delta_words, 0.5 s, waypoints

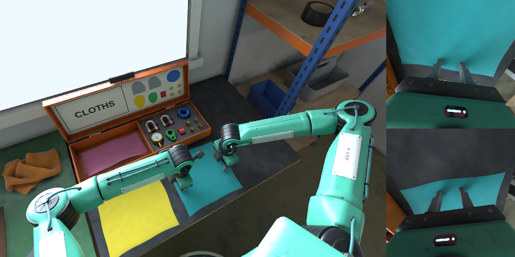R 173 828 433, 0 100 0, 47 0 -88, 44. L -3 828 339, 0 100 0, 47 0 -88, 44. Base. Camera 842, 5 80 60, 100 -6 0

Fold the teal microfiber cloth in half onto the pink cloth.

R down 1 close 6 L down 2 tipaway 0 close 7
